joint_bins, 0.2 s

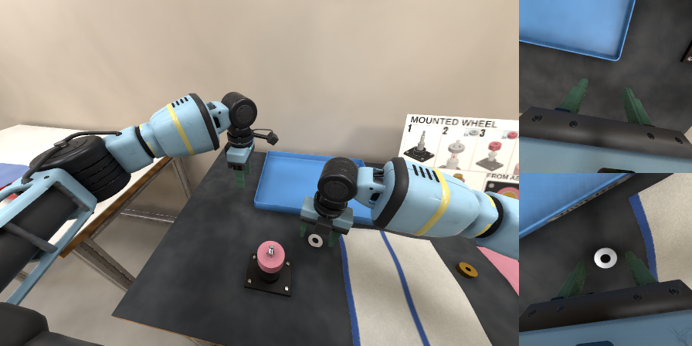R joints 112 27 -90 101 85 -88 85, 488 -92 880, 0 0 -100, -20 -98 0, 66. L joints 116 23 -80 74 87 -98 -41, 599 138 967, 0 -1 -100, -100 2 0, 59. Torso joints 399. Base. Camera 201 15 1315, 77 14 -63, 18 -98 0

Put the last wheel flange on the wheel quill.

125 128 124 128 123 133 128 124 128 128 128 128 128 128 128 137 128 128 128 128
